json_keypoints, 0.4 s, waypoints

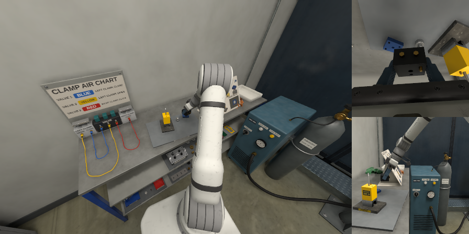R 648 -244 139, 48 16 -86, -30 95 0, 56. Camera 1 118 727, 69 -29 -66, -39 -92 0
{"arm": {"points": [589.6, -262.5, 241.9, 659.1, -279.7, 138.4, 636.1, -207.7, 138.6]}}

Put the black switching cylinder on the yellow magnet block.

{"arm": {"points": [593.2, -217.3, 262.1, 649.0, -258.0, 158.6, 658.0, -193.0, 158.8]}}
